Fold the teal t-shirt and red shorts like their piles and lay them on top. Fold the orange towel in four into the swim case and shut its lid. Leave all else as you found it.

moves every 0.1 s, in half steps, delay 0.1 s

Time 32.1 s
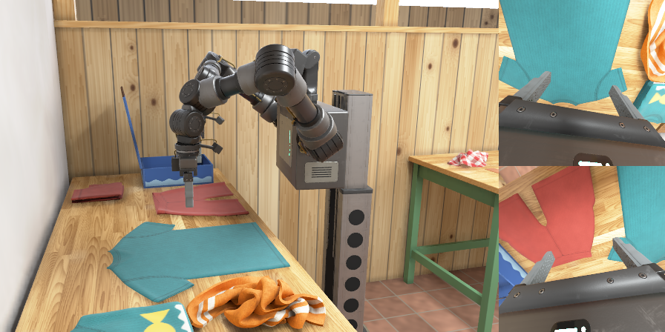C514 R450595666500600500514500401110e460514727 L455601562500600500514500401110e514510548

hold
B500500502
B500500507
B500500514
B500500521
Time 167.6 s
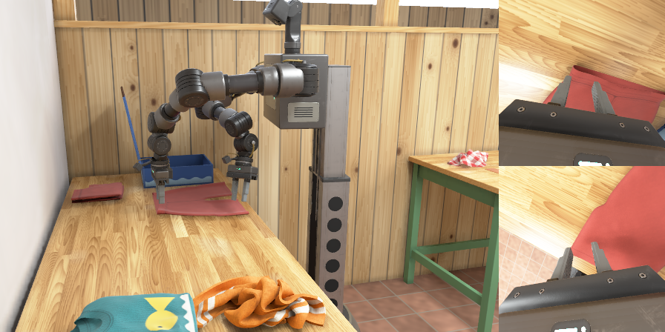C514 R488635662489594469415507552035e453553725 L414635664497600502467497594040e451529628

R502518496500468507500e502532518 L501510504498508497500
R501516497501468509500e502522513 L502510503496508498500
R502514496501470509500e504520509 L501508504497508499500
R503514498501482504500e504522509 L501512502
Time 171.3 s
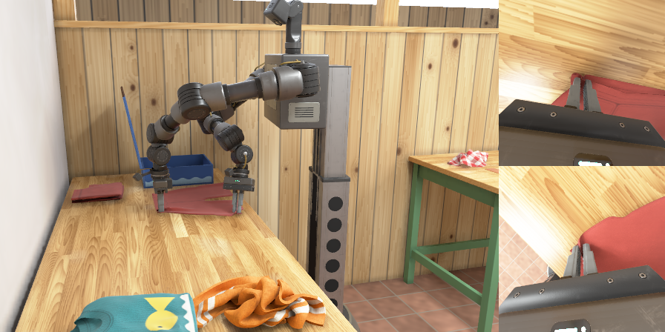C514 R485645662491594467404501529007e454567734 L413646669500600500474500597008e451539637

R494470513503516493500 L499488506
R494466516504518492500 L499484506504500502500
R493466519506518494500e487470494 L499482506
R494464520504518495500e482454490 L497482507502500503500
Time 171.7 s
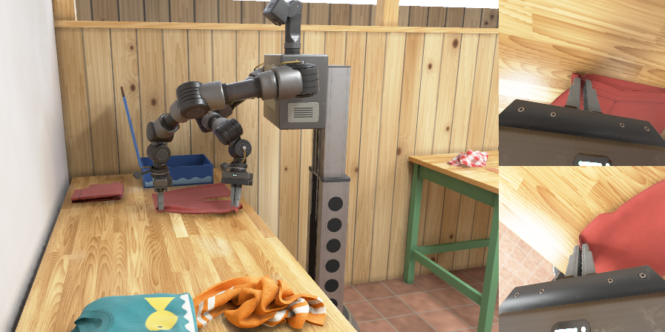C514 R483639665492595471409505540004e452563734 L413643670498600502474497597008e451537634

R494462523504518495500e477446491 L497480507502500503500
R491460527506518494500e477442494 L497480509504500502500
R490460528506518494500e476438497 L498480511
R489460531506520494500e477436498 L497480514503500501500
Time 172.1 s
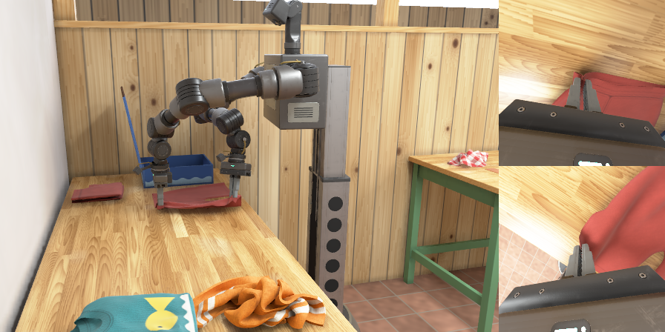C514 R482630670492596475415507552004e447551732 L412639671497600504474495596008e450534633

R490460533504520495500e478438503 L497480514504500502500
R490458535504520495500e477436508 L495480515
R489458538506520494500e478430510 L495480518504500502500
R489462541506520494500e481418508 L495482522
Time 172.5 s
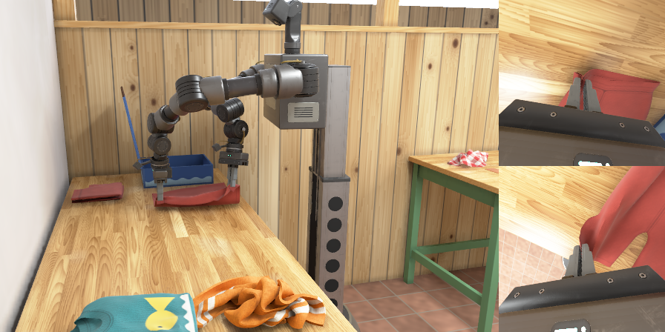C514 R479622677492597478424508564004e443538734 L411635674496600506474493596008e450531633

R489464545506520494500e483416511 L494484523502500503500
R487466549506520494500e484440523 L493486526502500503500
R485468553506520494500e481458534 L493486526504500502500
R484474556504520495500e485450532 L493486526504500502500
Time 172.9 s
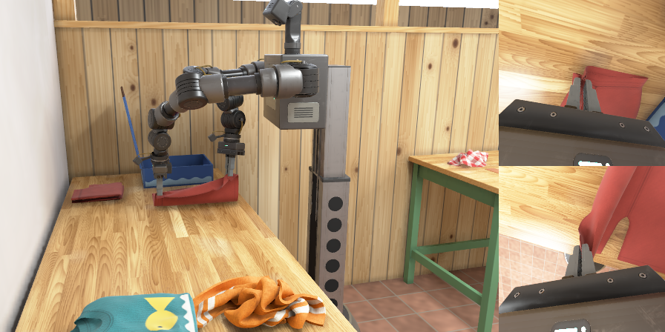C514 R477614687493598483434509575004e439524738 L410632679494599508474490596008e450530635

R484478559505520497500e486452533 L493488526
R485482560505522497500e485464539 L491488527504500502500
R485488560507522496500 L494490528
R483492561505520497500 L493492529502500503500
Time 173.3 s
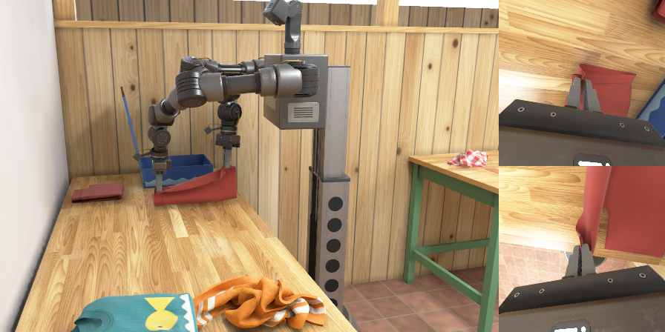C514 R473610699494599487447508584004e436516746 L409629685493599511474487596008e449529638

R482496564505520497500 L491494530502500503500
R482504564505522497500 L493500529504500502500
R483510561505522497500 L493502529504500502500
R485516560505520497500 L493504529504500502500
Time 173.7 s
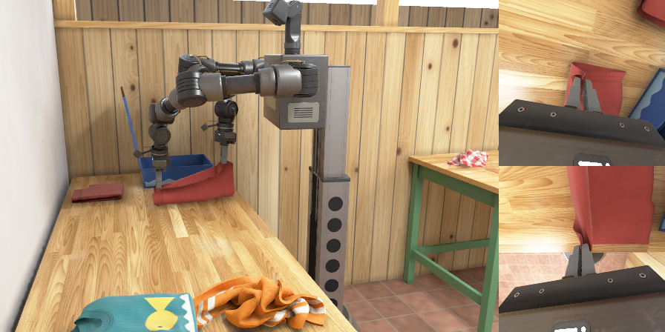C514 R470609711494599490458506591004e433516754 L407628690491599513475486596008e449529641

R484518559505520497500 L491506527502500503500
R485522558506522498500 L493510526502500503500
R486524555506522498500 L493512526502500503500
R488528551506520498500 L494512523504500502500
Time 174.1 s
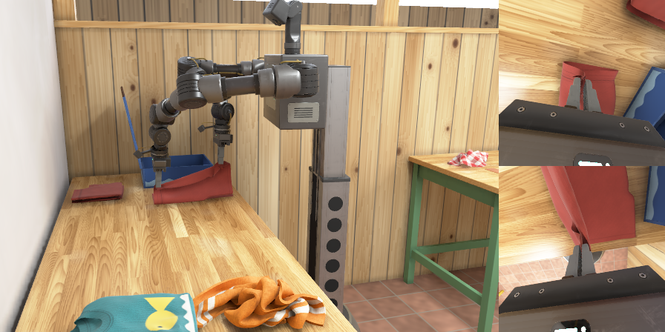C514 R466613723495600495473504596004e431519765 L406630696490598515475483595008e449531645

R489532548506520498500e495520537 L494512523504500502500
R490536543506522498500 L493512522502500503500
R490538540506522498500 L494514520502500503500
R492538539504520499500 L495516518502500503500
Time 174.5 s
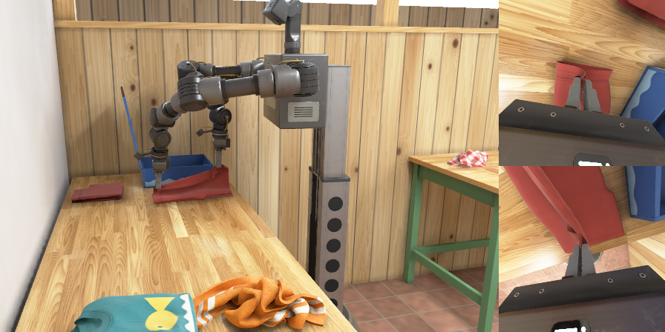C514 R464621734496600500489500599004e430525775 L404633701488598517475480595008e449535650

R494538535504520499500 L495514518504500502500
R494538530504520499500 L494514516504500502500
R494536528504518499500 L494514513502500503500
R496534527506518501500 L495512511502498503500
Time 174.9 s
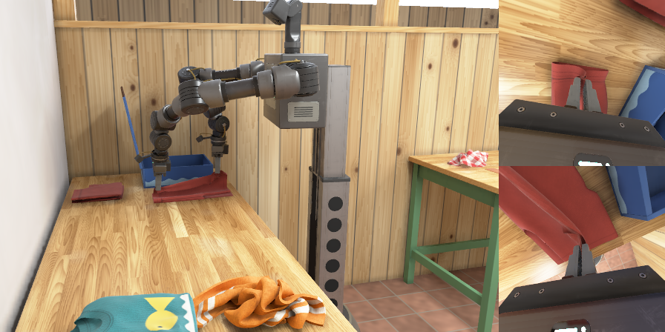C514 R462629741496600503503497600004e430532780 L403636705487597520476478594008e450538652

R498534523507518500500 L498512511502500503500
R498532518506520498500 L497512509502500503500
R498530518504520499500 L497514507502500503500
R498528516504518499500 L496512505
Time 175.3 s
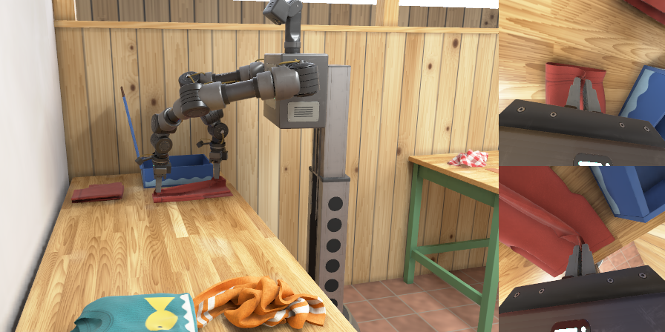C514 R461635745497600507515494599004e431536782 L403638708485597521476476594008e450540653

R500524514504516499500 L496510505501500502500
R500514507 L497504502501500502500
L498502497
hold
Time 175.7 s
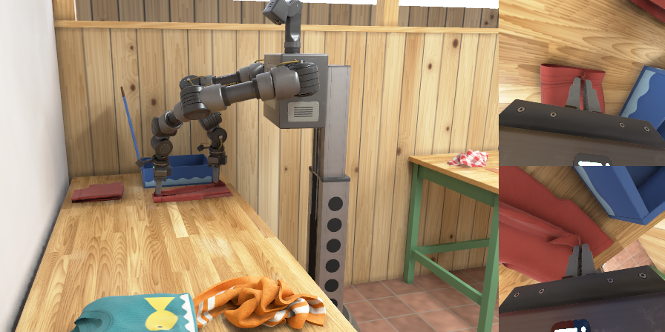C514 R460640748497600509525492596004e432540783 L402640709484596523476474594008e450542654

hold
R503500501502500499500
hold
hold
R502500496500502500500 L499500496498498501500
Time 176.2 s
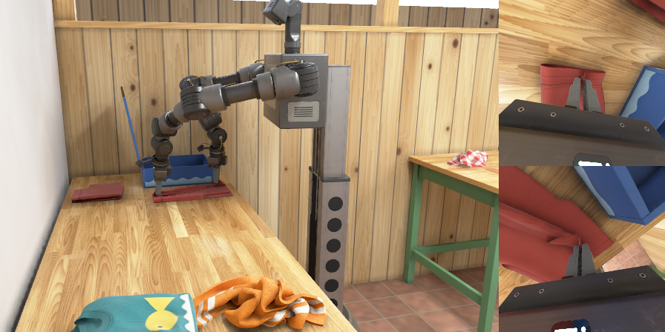C514 R460640748497599510526492596004e432540783 L402640709484596523476474594008e450542654

R504502492499504498500 L500502493497498502500
R505504489499504498500 L501504490496500501500
R504506488497504499500 L501506487496500501500
R506506487497506499500 L501506487494500502500
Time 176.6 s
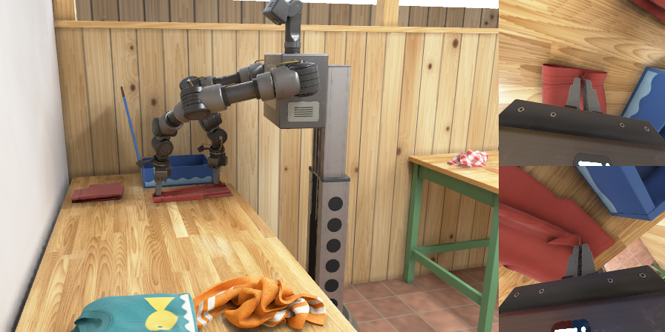C514 R461641746497600508528493596004e432541783 L403641708484596521476476594008e450542654

R506506487497506499500 L501506487
R504504488499504498500 L501504490494500502500
R502504489499504498514 L501504490496498501514
R501502490499502498506 L501502490
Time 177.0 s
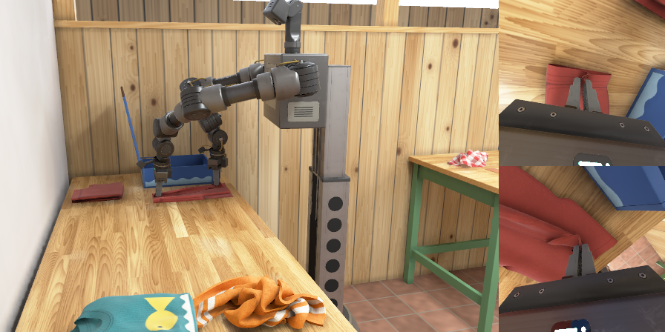C514 R461642744497600507531494595004e432543782 L403642706483597518476478595008e451542654

R501502490499502498518 L501502490498500501513
R498500489 L502500492
R498498489500500500517 L503500491500500500508
R497498492e496492491 L503498491
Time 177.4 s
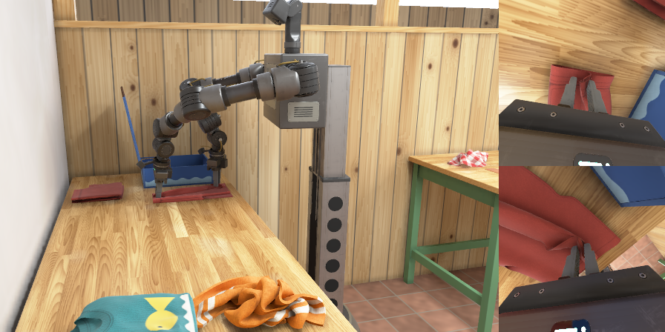C514 R461642742498600507533494594026e432543780 L403642704483597517476479595021e450542653

R498500494
R501502504 L500502507
R504504517500502500497 L496504519501500502497
R508506526 L496504527503500501500
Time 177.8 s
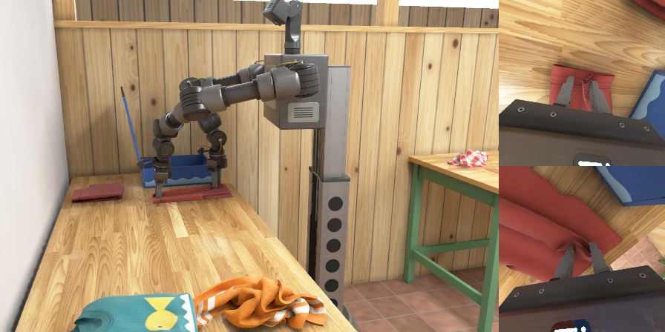C514 R461642742498600507532494594030e432542780 L403642705483597518476479595030e450542652

R509506528501502502500 L496504527504500502500
R508506526503502501500 L496504527504500502500
R509504525503502501500 L495502525504500502500
R510504527 L493502526504502502500
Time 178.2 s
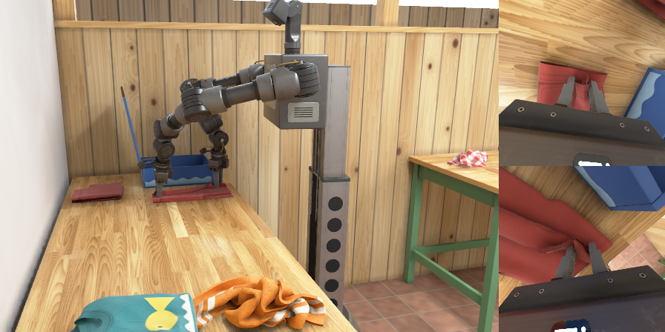C514 R462644747498600508534493594027e432544784 L402643710481596520476476594027e451544656

R510502527501504502500 L494502528504502502497
R510502527 L495502529506500501509
R512502526502502499500 L494502528
R511502524503502501500 L492502524504500502500
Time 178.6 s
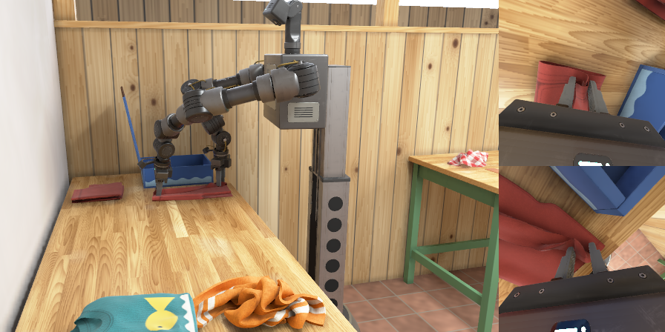C514 R465644753497600509536493593027e433545787 L401643716481595523476473593024e452546660

R511502524503502501503 L493502526504500502500
R512502526503502501500 L493502526504500502497
R512502526503504501500 L493502529506500501500
R513502527502504499494 L493502529507500503500
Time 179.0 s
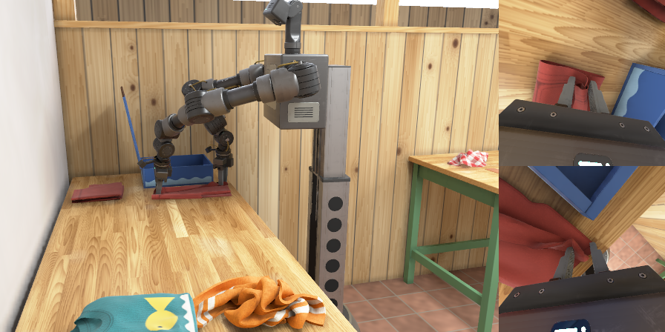C514 R467644758497599510537492592030e434546790 L400643721480595525477470593026e453547665

R514500524502502499500 L494502528
R512496518501502502500 L497498524504500502500
R512490511501502502496 L500494522504500502500
R509482506503502501500 L502486513504500502500
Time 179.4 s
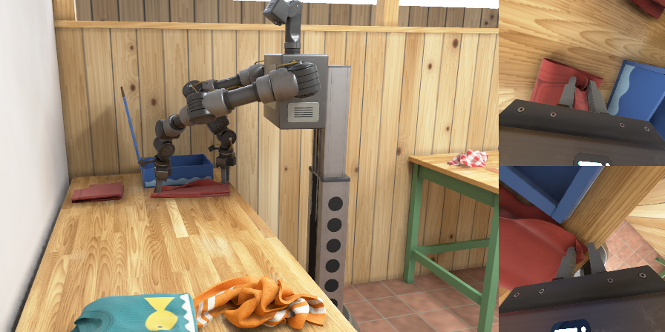C514 R470644763496599511539491591023e434546793 L399643726478593528477467592023e454548669

R506476501503502501500 L504476509504500502497
R503472498 L505472504506500501496
R503472498503502501500e491474479 L507474503506500501509
R502474499e491472479 L507474503
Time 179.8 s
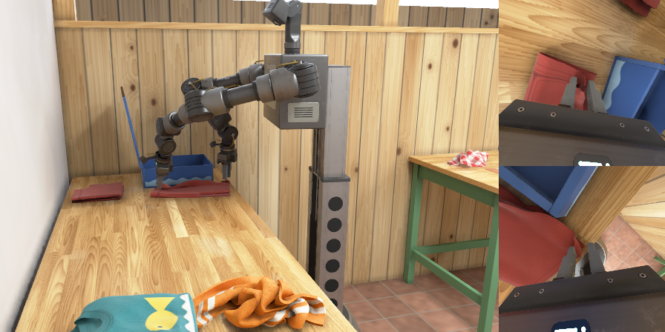C514 R471638763496599513541490591023e433542789 L400638728477592532478463590019e452545665

R502476499501502502503 L507474503503502501500
R500484500500502500503 Le495484489
R500492500500502500503 L502494499
R500498500500500500496
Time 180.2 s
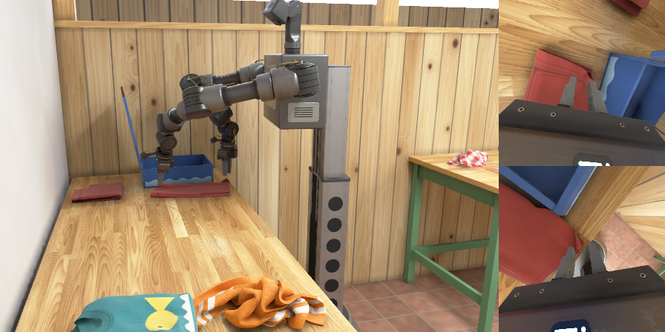C514 R471634763496599513542490590027e432538787 L401634729477592533479462590022e451542662

R500500500
L500500500501500502500
hold
hold
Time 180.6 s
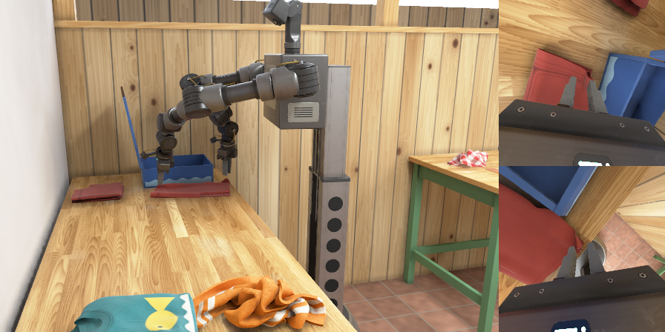C514 R471634763496599513542490590022e432538787 L401634729476591533479462590022e451542662

hold
R496496498500508500500 L505496497501492494500
R494492494501516502505 L510492489505484489505
R490488492501520502500 L513490484508478487500
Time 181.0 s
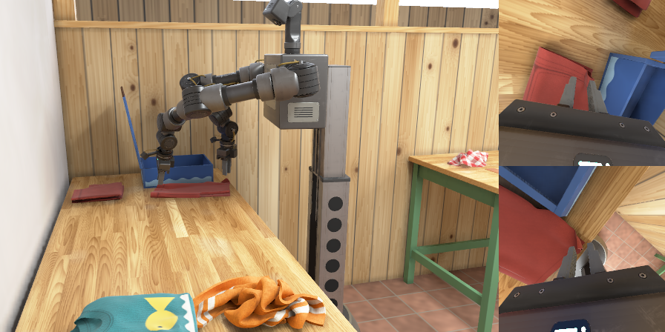C514 R470634762496599513547490588023e431537787 L402634728478592533472461588022e451542660

R489486490501520502503 L516490480508478487504
R486484490501520502500 L517488482507478488500
R485484491502520503500 L518488481507478488500
R485484491502520503500 L524488482507476486500
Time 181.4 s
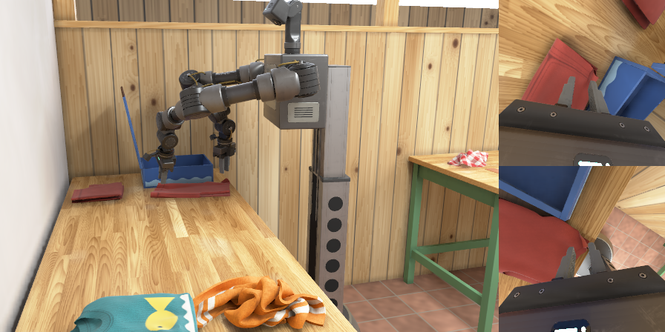C514 R468631760497599515558490581026e431534786 L405631724480592535457460581026e450542654

R482484490502520503504 L525488479507476486503
R481484489501522502500 L526488478507476486500
R478486488499522503506 L529490479507476486506
R474488486501522504500 L532490479506476484500
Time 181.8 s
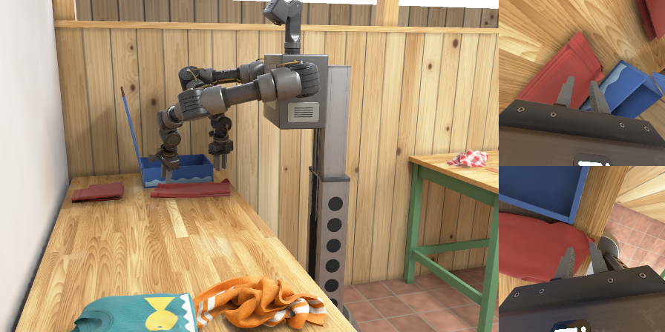C514 R463627758497599516571491570032e430529785 L411629719483591537438461568032e451543644

R474490486502522503500 L535492480506476484500
R474492486502522503500 L537492483506476484500
R471494485501522504505 L539494484506476484504
R471498485501522504500 L538494489506476484500
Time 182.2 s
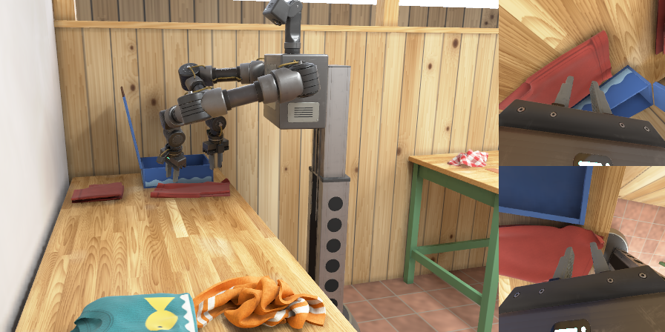C514 R458626755497598518582492557037e430526784 L418627716487591538423466554036e452545636

R471502488502522503500 L539498494506474484500
R471504488502522503500 L540500500506474484500e507512481
R471506488501522504504 L540502502505476485504
R472506487501522504500e498494494 L539504505505476485500
